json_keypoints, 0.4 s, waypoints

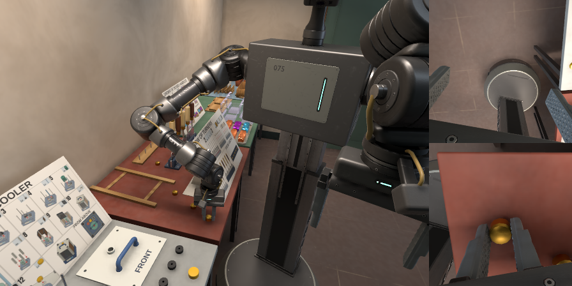R 302 -196 26, 0 0 -100, 53 -85 0, 24. L 581 252 465, 0 0 -100, 0 -100 0, 110. Camera 917 219 747, -74 -48 -47, -56 83 3
{"right": {"points": [301.4, -195.9, 145.8, 290.2, -177.3, 25.7, 313.4, -214.6, 25.8]}, "left": {"points": [581.4, 251.8, 584.9, 581.3, 186.8, 464.9, 581.3, 316.8, 464.9]}}

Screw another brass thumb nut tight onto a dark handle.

{"right": {"points": [311.9, -267.8, 215.6, 301.4, -258.4, 96.0, 319.6, -266.7, 95.5]}, "left": {"points": [580.5, 251.2, 584.3, 580.8, 186.1, 464.3, 580.2, 316.1, 464.3]}}
